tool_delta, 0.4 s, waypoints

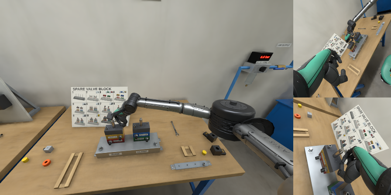R -142 439 420, 1 100 -1, -73 1 68, 0, tips 19 36 105, 18 57 107, 6 44 66, -9 41 59, -21 40 53. L -354 154 116, 0 100 0, -40 0 -91, 12, tips 17 -28 106, 17 -67 108, 6 -44 74, -10 -40 66, -21 -39 59. Base. Camera 600, 0 52 85, 100 -1 0

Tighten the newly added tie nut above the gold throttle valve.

R502497500499500585500t500508495i502489493m500501497r499502497l500501499 L501501500500500500501t500500500i500500500m500500501r500500500l500500500 B500500500
